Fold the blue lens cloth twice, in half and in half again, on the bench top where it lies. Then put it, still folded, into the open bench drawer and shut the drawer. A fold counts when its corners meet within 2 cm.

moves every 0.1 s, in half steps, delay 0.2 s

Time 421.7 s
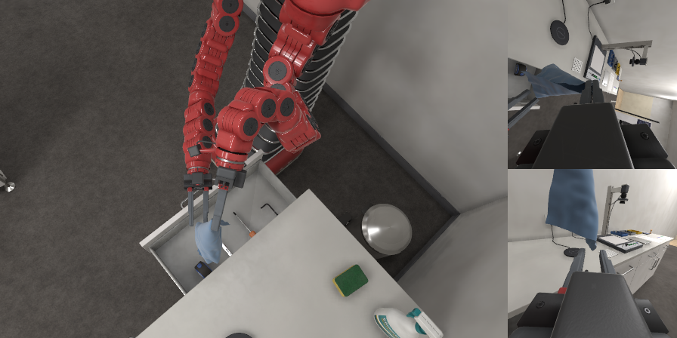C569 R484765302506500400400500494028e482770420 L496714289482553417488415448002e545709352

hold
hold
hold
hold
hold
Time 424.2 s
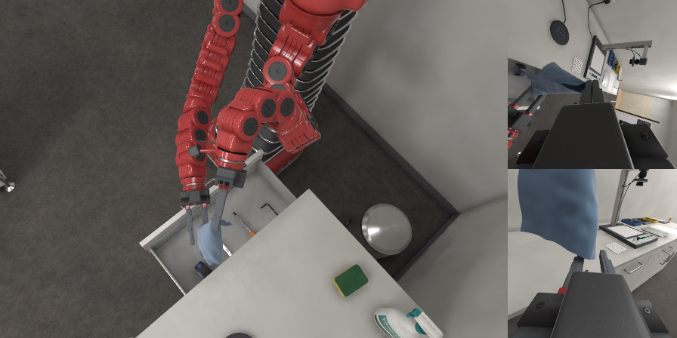C569 R486766288515517402401500485028e483756404 L496714289482553417488415448002e545709352

R503498479
hold
hold
hold
hold
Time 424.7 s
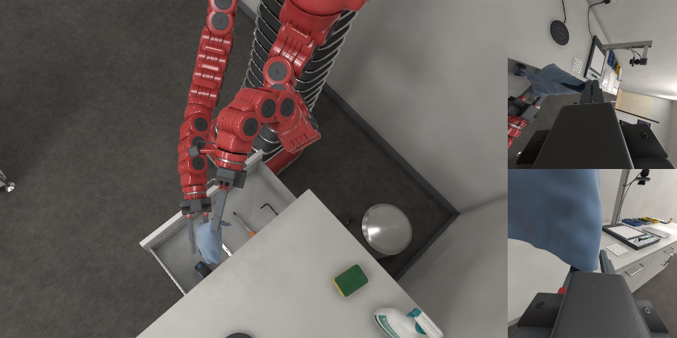C569 R487766283514517402401500486028e484752400 L496714289482553417488415448002e545709352

hold
hold
hold
hold
hold
hold
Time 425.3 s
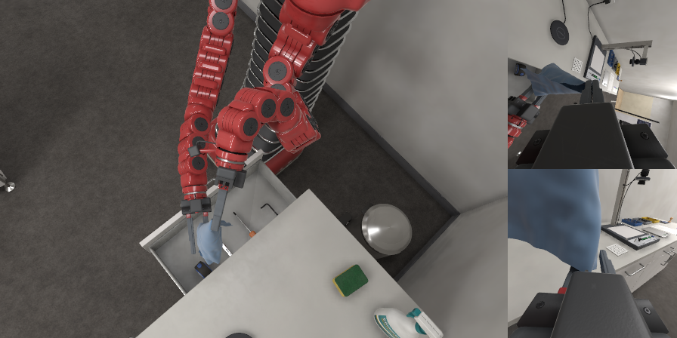C569 R487766283514517403401500486028e484752400 L496714289482553417488415448002e545709352

R501496504500500500497
hold
R501496504500500500496
hold
R501496506500500500497
hold
R501496504500500500497
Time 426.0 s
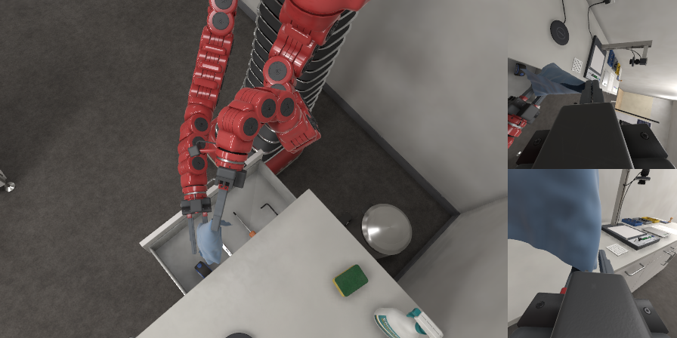C569 R487766283514517403401500486021e484752399 L496714289482553417488415448002e545709352

hold
R499496504500500500497
hold
R501496506500500500497
hold
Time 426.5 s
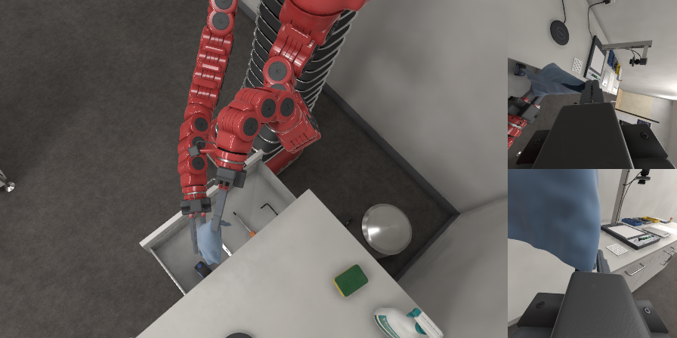C569 R487766283514517403401500486015e484752399 L496714289482553417488415448002e545709352

R501494504498500500497
hold
R501496504500500500497
hold
R501496504500500500505
